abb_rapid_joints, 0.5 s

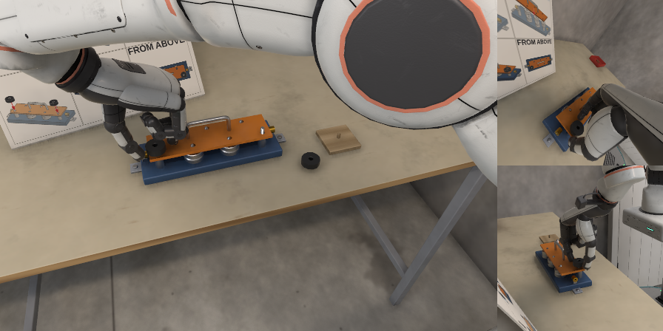R joints -41 51 57 -68 110 86, 641 341 75, -1 0 -100, 26 -97 0, 25, tips 21 34 177, 22 99 178, 9 62 103, -14 57 93, -30 56 84. Torso joints 465. Camera 139 359 507, 65 -25 -72, -36 -93 0
MoveAbsJ [-41.3,50.8,57.3,-67.9,110.2,85.9], vmax, fine, tool0;
g_MoveTo 25.0;
Set_thumb [20.9,34.3,176.7];
Set_index [21.8,99.3,178.2];
Set_middle [9.1,61.8,102.6];
Set_ring [-13.8,57.2,92.9];
Set_little [-30.3,56.3,83.5];
Set_torso [464.9];

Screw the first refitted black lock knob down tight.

MoveAbsJ [-41.5,37.2,80.3,-62.7,77.5,81.9], vmax, fine, tool0;
g_MoveTo 25.3;
Set_thumb [20.9,34.4,176.7];
Set_index [21.7,98.9,178.1];
Set_middle [9.1,61.9,105.0];
Set_ring [-13.8,57.3,93.2];
Set_little [-29.7,55.4,84.0];
